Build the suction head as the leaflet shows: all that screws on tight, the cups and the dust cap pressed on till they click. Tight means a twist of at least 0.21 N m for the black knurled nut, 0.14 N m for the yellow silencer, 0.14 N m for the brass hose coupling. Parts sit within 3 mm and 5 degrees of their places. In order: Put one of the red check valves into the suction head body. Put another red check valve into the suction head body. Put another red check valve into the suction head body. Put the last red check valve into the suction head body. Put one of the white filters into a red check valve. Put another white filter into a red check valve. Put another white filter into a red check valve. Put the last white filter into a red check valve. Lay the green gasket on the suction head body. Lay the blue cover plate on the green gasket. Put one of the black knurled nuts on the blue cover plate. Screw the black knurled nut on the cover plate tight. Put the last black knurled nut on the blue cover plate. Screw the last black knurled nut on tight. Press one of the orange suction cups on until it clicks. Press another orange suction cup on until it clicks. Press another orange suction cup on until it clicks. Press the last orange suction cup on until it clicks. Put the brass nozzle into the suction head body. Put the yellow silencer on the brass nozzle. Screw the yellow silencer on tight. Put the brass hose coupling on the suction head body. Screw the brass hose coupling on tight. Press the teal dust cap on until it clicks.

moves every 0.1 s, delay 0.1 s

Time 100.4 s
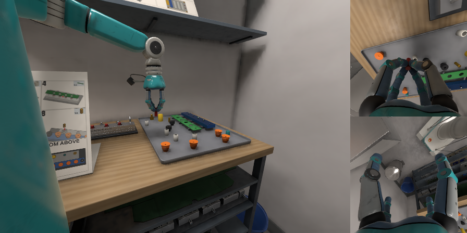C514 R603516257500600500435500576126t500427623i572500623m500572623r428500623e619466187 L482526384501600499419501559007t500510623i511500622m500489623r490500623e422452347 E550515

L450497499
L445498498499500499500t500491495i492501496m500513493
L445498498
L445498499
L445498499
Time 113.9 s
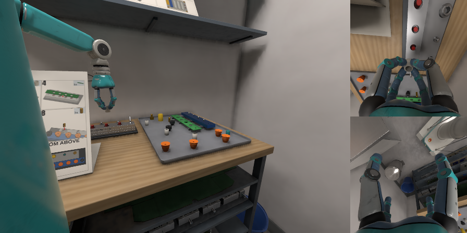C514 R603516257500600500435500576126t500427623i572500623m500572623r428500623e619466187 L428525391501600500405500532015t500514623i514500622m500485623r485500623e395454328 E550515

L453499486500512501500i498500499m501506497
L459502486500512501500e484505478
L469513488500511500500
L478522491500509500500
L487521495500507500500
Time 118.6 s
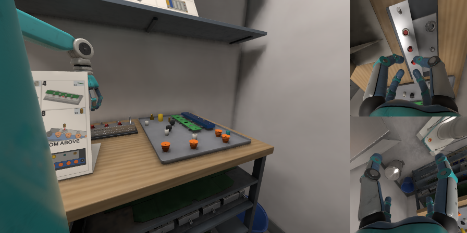C514 R603516257500600500435500576126t500427623i572500623m500572623r428500623e619466187 L419525387500600500420501559032t500522623i522500623m500477623r478500623e391455322 E550515

L554498503
L554498500t500502500r498500500
L554498497
L554499496
L554498494
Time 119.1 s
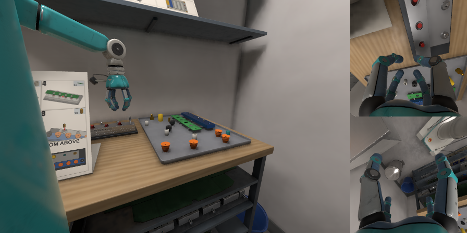C514 R603516257500600500435500576126t500427623i572500623m500572623r428500623e619466187 L449525389500600500419500559035t500524623i524500623m500476623r476500623e403453335 E550515

L554498492
L553498491
L553498491t500503500i504500500m500497500r497500500e535495517
L553498491
L553498491r497500500
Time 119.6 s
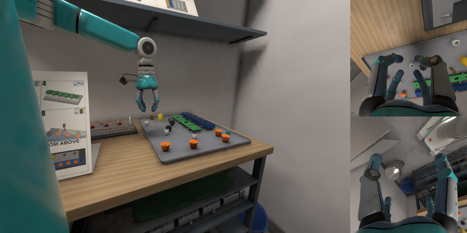C514 R603516257500600500435500576126t500427623i572500623m500572623r428500623e619466187 L479526385500600500419500559037t500525623i525500623m500475623r475500623e420452346 E550515

L553499490
L554499491
L552505492
L549513494
L540524496
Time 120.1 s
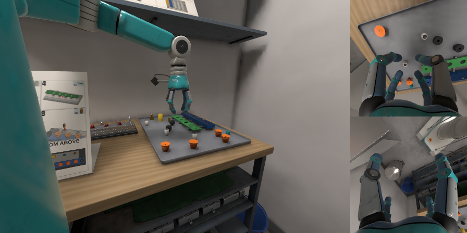C514 R603516257500600500435500576126t500427623i572500623m500572623r428500623e619466187 L508527381500600500419500559042t500528623i528500623m500473623r472500623e444453353 E550515

L529531497e533515503
L516528498e522513502
L506518499e509509501
L500508500e503505501
L499502500
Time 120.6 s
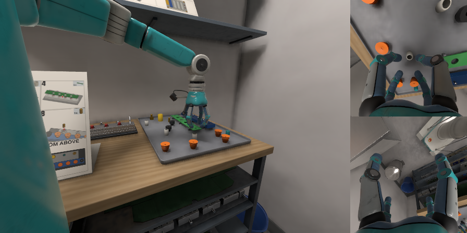C514 R603516257500600500435500576126t500427623i572500623m500572623r428500623e619466187 L522541380500600500419500559042t500528623i528500623m500473623r472500623e459460355 E550515

hold
hold
L499505500t500496500i497500500m500505500r504500500
L499511500t500495500i496500500r505500500
L499515500
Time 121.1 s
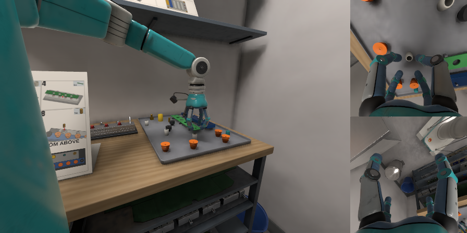C514 R603516257500600500435500576126t500427623i572500623m500572623r428500623e619466187 L522543380500600500419500559040t500527623i528500623m500473623r473500623e460461355 E550515

L499515500i499500500m500503499
L499512500t500495498i493500498m500508497r507500497
L499508500t500499500i498500500m500500499r501500500
L499504499t500501501i499500501m500498501
Lt500502501
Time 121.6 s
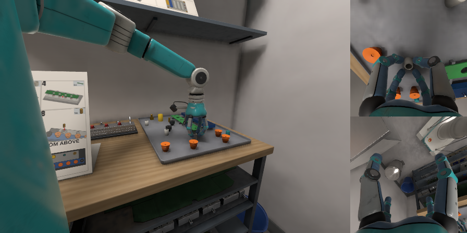C514 R603516257500600500435500576126t500427623i572500623m500572623r428500623e619466187 L522551380500600500420500559026t500520622i521500622m500481622r480500622e461465356 E550515

hold
L500498500t500495500i496500500m500503500r503500500
Lt500489500i489500500m500511500r510500500
Lt500496498i494500498m500506498r505500498
L499498499t500497500i497500500m500503500r502500500
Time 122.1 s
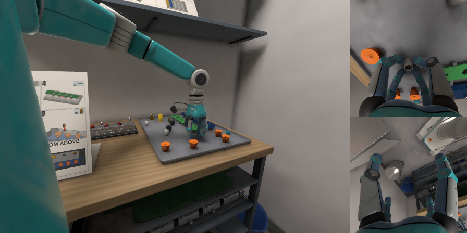C514 R603516257500600500435500576126t500427623i572500623m500572623r428500623e619466187 L522551380500600500420500559023t500517623i519500624m500481623r481500623e462466356 E550515

Lt500499500i499500500m500501500r501500500
Lt500495499i493500498m500506498r505500499
Li494500497
L499493500i495500498
L499487499
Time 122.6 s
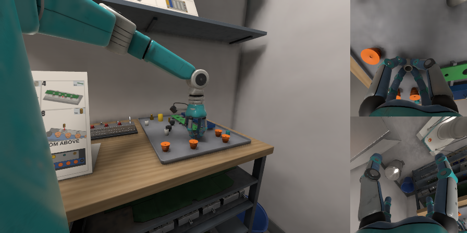C514 R603516257500600500435500576126t500427623i572500623m500572623r428500623e619466187 L522551380500600500420500559016t500514623i515500623m500484623r485500622e462466356 E550515

L499478499i495500498m500506498r504500498
L499472499e496485498
L499475499e497486498
L499482500
L500490500
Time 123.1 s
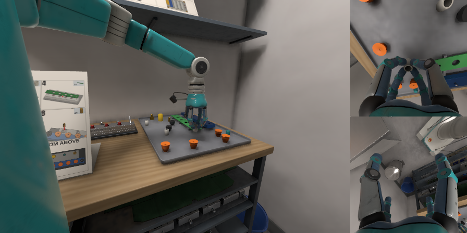C514 R603516257500600500435500576126t500427623i572500623m500572623r428500623e619466187 L522541380500600501419500559016t500514623i515500623m500485623r486500622e459460355 E550515

hold
hold
hold
L496488499500503500500
L490477500500506500500
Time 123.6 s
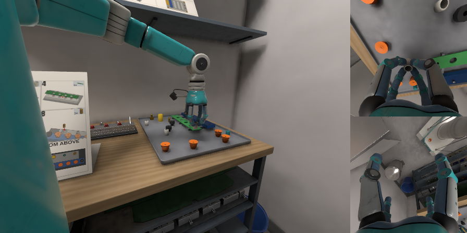C514 R603516257500600500435500576126t500427623i572500623m500572623r428500623e619466187 L522539380500600500419500559016t500514623i515500623m500485623r486500622e459459355 E550515

L477470502500509500500
L463471504500512500500
L453479507500513500500
L448488509500513500500
L447494511500513500500
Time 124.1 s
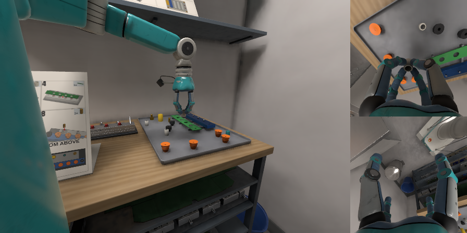C514 R603516257500600500435500576126t500427623i572500623m500572623r428500623e619466187 L508526382500600500432500573016t500514623i515500623m500485623r486500622e443454354 E550515

L446497512500513500500e461497489
L446498512500513501500
L447498511500513501500
L447499511500513501500
L446499511500514500500
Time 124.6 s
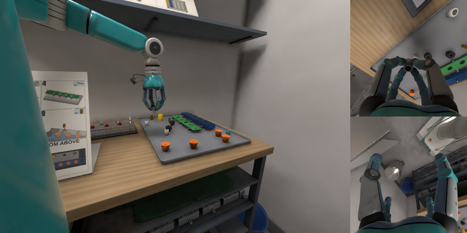C514 R603516257500600500435500576126t500427623i572500623m500572623r428500623e619466187 L479525388500600500452500588016t500514623i515500623m500485623r485500622e421453347 E550515

L446498509500514500500
L446498507500513501500
L446498505500513501500
L445498503500513500500
L445498499500513500500
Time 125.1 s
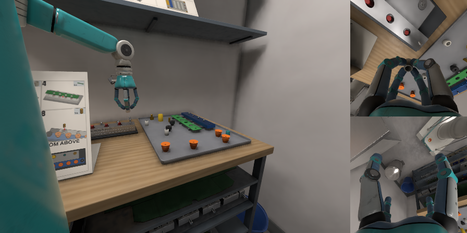C514 R603516257500600500435500576126t500427623i572500623m500572623r428500623e619466187 L449525393500600499476500597016t500514623i515500623m500485623r485500622e406453338 E550515

L446499495500514500500
L450499492500513500500e478503478
L456501491500511501500
L466512491500510501500
L475522492500510500500
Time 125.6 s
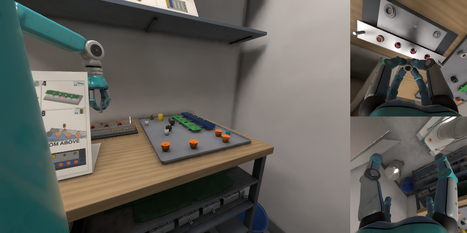C514 R603516257500600500435500576126t500427623i572500623m500572623r428500623e619466187 L421526390500600499499501600016t500514623i515500623m500485623r485500622e394454326 E550515

L486522495500508500500
L495516498500505500500
L499508499
hold
hold
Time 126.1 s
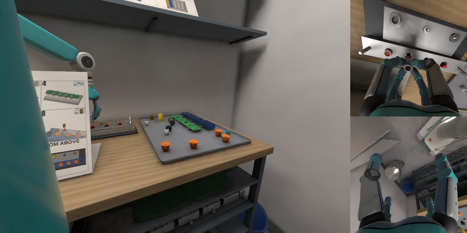C514 R603516257500600500435500576126t500427623i572500623m500572623r428500623e619466187 L414536387500600499511501599016t500514623i515500623m500485623r485500622e392454324 E550515

hold
L500505500
L500512501
L500513501
L500510500
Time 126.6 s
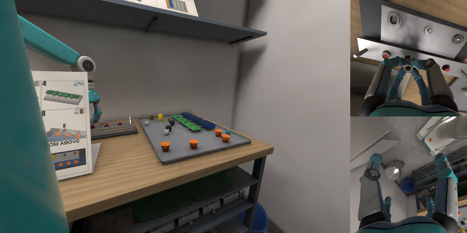C514 R603516257500600500435500576126t500427623i572500623m500572623r428500623e619466187 L414540388500600499511501599016t500514623i515500623m500485623r485500622e393454326 E550515

L500509499
L500508499
L499505500
hold
hold
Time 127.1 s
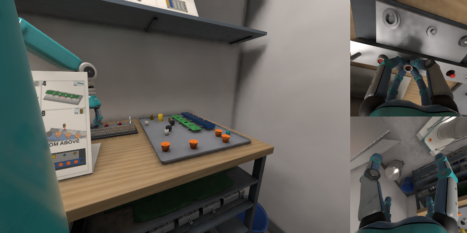C514 R603516257500600500435500576126t500427623i572500623m500572623r428500623e619466187 L414544388500600499511501599016t500514623i515500623m500485623r485500622e395455328 E550515

L500498499
Li497501499m500505498r503501499
Lt500499500i499500500m500502500r501500500
Lt500501500i501500500m500499500r499500500
Lt500502500i502500500m500498500r498500500
Lt500504500i503500500m500497500r497500500
Lt500505500i504500500m500496500r495500500
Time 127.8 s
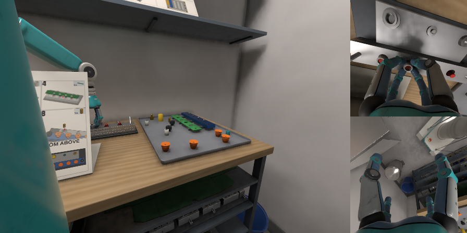C514 R603516257500600500435500576126t500427623i572500623m500572623r428500623e619466187 L414544388500600499511501599019t500515623i516500623m500483624r484500623e395455328 E550515

Lt500506500i505500500m500495500r495500500
hold
Li503500500r497500501
hold
hold
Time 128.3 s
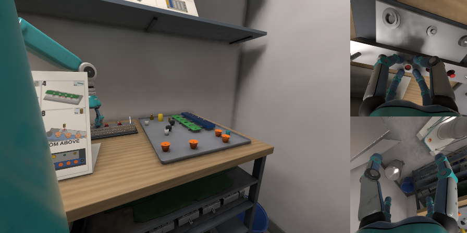C514 R603516257500600500435500576126t500427623i572500623m500572623r428500623e619466187 L414544388500600499511501599031t500522623i522500623m500478624r478500623e395455328 E550515

Lr499500500
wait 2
L500490500
L500480499
L502469499500497500500
L506462500500494500500
L514464500500493500500
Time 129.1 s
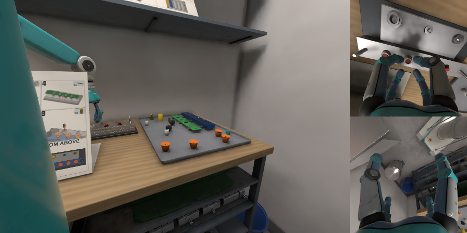C514 R603516257500600500435500576126t500427623i572500623m500572623r428500623e619466187 L415537388500600499510501600031t500522623i522500623m500478624r477500623e393454325 E550515

L522472500500493500500
L533484501500493500500
L542494502500492500500t500502500i502500500m500498500r498500500
L548499502500491500500
L550499502500491499500t500502500
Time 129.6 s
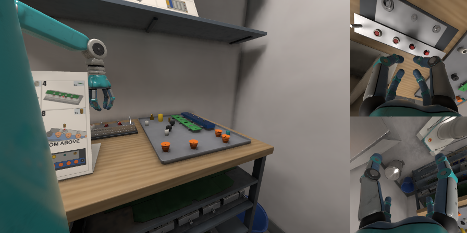C514 R603516257500600500435500576126t500427623i572500623m500572623r428500623e619466187 L430525388500600499495500600032t500523623i523500623m500477624r477500623e395453327 E550515

L552499502500491499500
L552498502500491500500
L551498502500491500500
L551498502500490499500t500503500i503500500m500496500r497500500
L551499501500490499500e534499520
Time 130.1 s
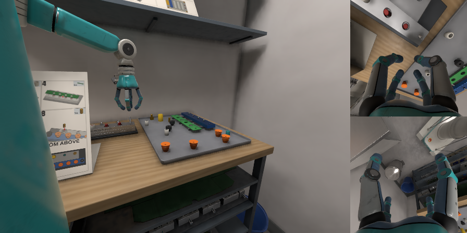C514 R603516257500600500435500576126t500427623i572500623m500572623r428500623e619466187 L458525390500600500478500598035t500525623i524500623m500476624r475500623e409453340 E550515

L550500501500491499500i503500500
L549505502500491500500
L546515502500491500500
L537526501500491499500
L525531500500492499500
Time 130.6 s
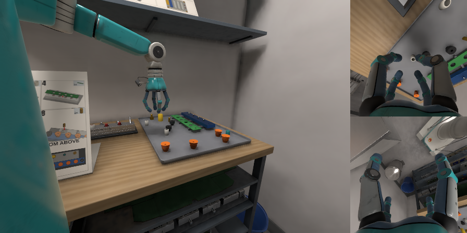C514 R603516257500600500435500576126t500427623i572500623m500572623r428500623e619466187 L485529392500600499461501592042t500528623i528500623m500472624r473500623e429454351 E550515

L513526500501494500500
L505517500501497500500
L500507499
hold
hold
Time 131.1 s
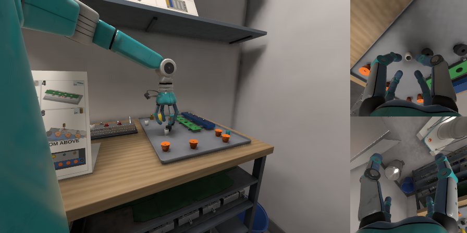C514 R603516257500600500435500576126t500427623i572500623m500572623r428500623e619466186 L493541392500600500453500588042t500528623i528500623m500472624r473500623e437459354 E550515

hold
L500498500500499500500
hold
L499502499t500499499i498500499m500503499r502500499
L499508499t500495499i493500498m500508498r507500498
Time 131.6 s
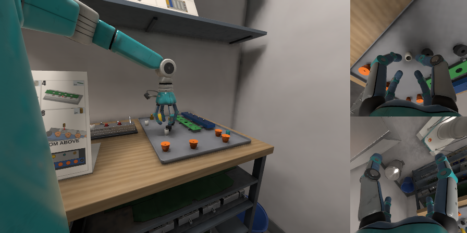C514 R603516257500600500435500576126t500427623i572500623m500572623r428500623e619466187 L493541392500600500452500588042t500528623i528500623m500472624r473500623e437459354 E550515

L499513500t500497500i497500500m500504500r503500500
L500515500t500499500i498500500m500503499r502500500e506504502
L500514500t500495499i493500498m500507498r507500498
L500510500t500499500i499500500m500501500r501500500
L499507499t500496499i495500499m500505499r505500499
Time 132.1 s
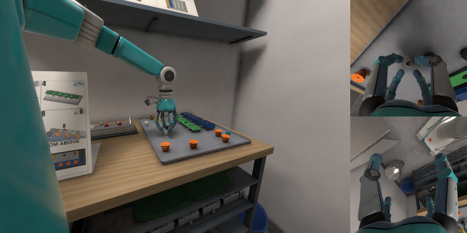C514 R603516257500600500435500576126t500427623i572500623m500572623r428500623e619466187 L493549392500600500452500588032t500524623i523500622m500479622r478500622e440462355 E550515

L499502499t500500501i501500501m500499501r499500501
Lt500501501i502500501m500497501r498500501
Lt500498501i499500501m500501501r501500501
Lt500490500i491500501m500507501r509500501
Lt500498499i497500499m500503499r503500499
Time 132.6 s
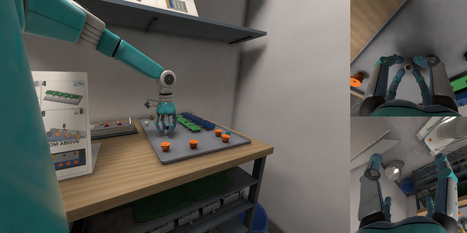C514 R603516257500600500435500576126t500427623i572500623m500572623r428500623e619466187 L493551392500600500452500588029t500522623i521500623m500479623r479500623e440463355 E550515

Lt500494497i491500496m500509496r509500496
Lt500497500i497500500m500503500r503500500
Lt500496500i495500499m500504499r505500499
Lt500495498i492500497m500507497r508500497
L500494499m500508496
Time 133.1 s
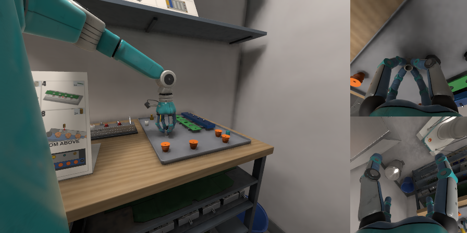C514 R603516257500600500435500576126t500427623i572500623m500572623r428500623e619466187 L493551392500600500452500588017t500515623i515500623m500485623r485500623e440463355 E550515

L500488499
L499478500t500496498
L498472500
L499474499
L500481499
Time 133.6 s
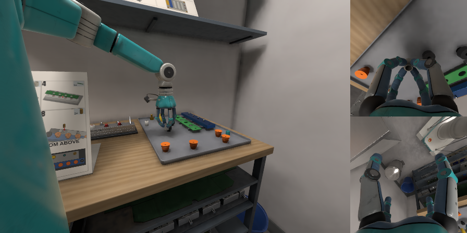C514 R603516257500600500435500576126t500427623i572500623m500572623r428500623e619466187 L493543392500600500452500588015t500514622i514500622m500486622r486500622e438460354 E550515

L499490500
L499496500
hold
hold
L497489499500499500500
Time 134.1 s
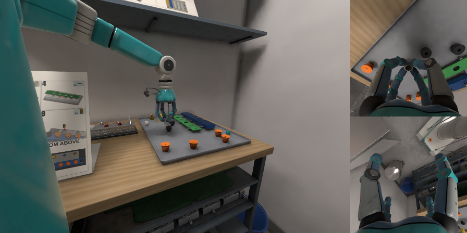C514 R603516257500600500435500576126t500427623i572500623m500572623r428500623e619466187 L493539392500600500452500588015t500514622i514500622m500486622r486500622e437459354 E550515

L492480499500497500500
L480473500500495500500
L468471500500493500500
L458477500500492500500
L452486501500492500500
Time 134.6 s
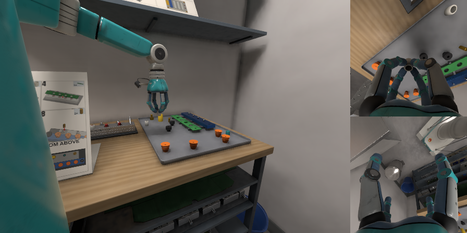C514 R603516257500600500435500576126t500427623i572500623m500572623r428500623e619466187 L482528392500600500445500583015t500514622i514500622m500486622r486500622e428455351 E550515

L449493501500492500500
L449497501500492500500
L449498500500493500500
L449498500500492500500
L449498501500492500500
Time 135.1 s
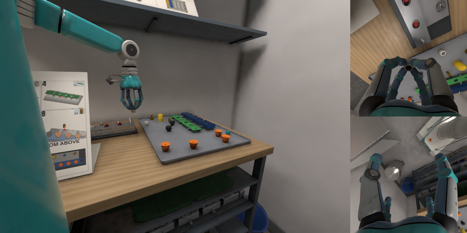C514 R603516257500600500435500576126t500427623i572500623m500572623r428500623e619466187 L455526392500600500433500574015t500514622i514500622m500486622r486500622e410454341 E550515

L450499501500492500500
L454500501500493500500e480504483
L460503500500494500500e485503486
L470513500500494500500e492502493
L478522500500494501500
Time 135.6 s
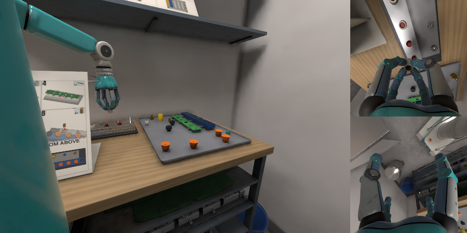C514 R603516257500600500435500576126t500427623i572500623m500572623r428500623e619466187 L431527393501600500423500564015t500514622i514500622m500486622r486500622e398454331 E550515

L490521501500496500500
L495516500500497500500
L498507500i492499496m500506497r508499496
Li492499496r508499496
L500498499i493499496r508499496
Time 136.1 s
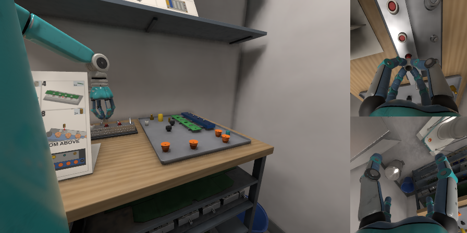C514 R603516257500600500435500576126t500427623i572500623m500572623r428500623e619466187 L426536393500600500420500559015t500514622i514500622m500486622r486500622e398454331 E550515

Li493499496r508499496
Li493499496r508499496
Li493499497r507499497
L499502500i493499497r507499496
L499508500i493499497r508499496
L500511500i492499497r508499497
